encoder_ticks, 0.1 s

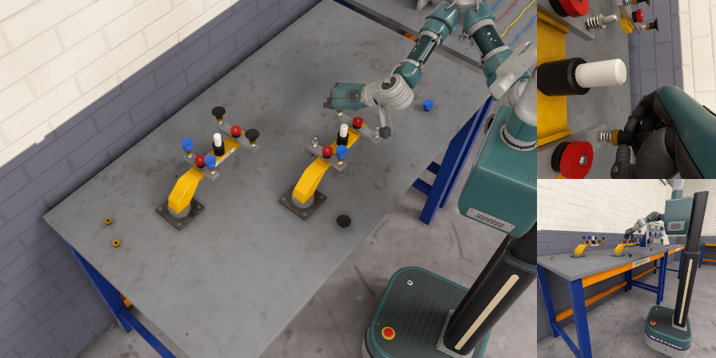R joints 107 48 -116 134 33 -79 55, 506 -136 1002, 37 -49 -79, 85 52 8, 7, tips 17 29 107, 18 59 109, 6 43 74, -10 40 66, -21 39 60. Torso joints 691. Base. Camera 151 895 2155, 29 -50 -82, -88 -48 -2
3270,2589,723,3570,2427,1147,2678,7,17,29,107,18,59,109,6,43,74,-10,40,66,-21,39,60,691,0,0,2048

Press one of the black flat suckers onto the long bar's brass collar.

3272,2592,723,3572,2429,1147,2676,2,17,33,105,18,56,106,6,43,73,-10,40,65,-21,39,59,691,0,0,2048
